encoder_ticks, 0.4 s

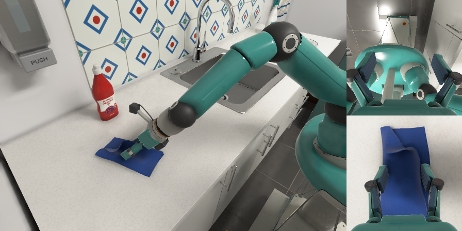R joints 33 35 83 -82 28 -81, 561 -633 29, 37 -58 -72, -91 -37 -17, 60. L joints -50 29 78 -13 88 52, 365 -71 252, 0 0 -100, 0 -100 0, 96. Torso joints 540. Camera 771 -243 519, -55 -53 -64, -69 72 -1
2419,2451,2990,1119,2371,1131,60,1475,2379,2939,1904,3052,2644,96,540

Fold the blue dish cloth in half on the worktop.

2414,2463,2978,1135,2454,1045,60,1475,2379,2939,1904,3052,2644,96,540
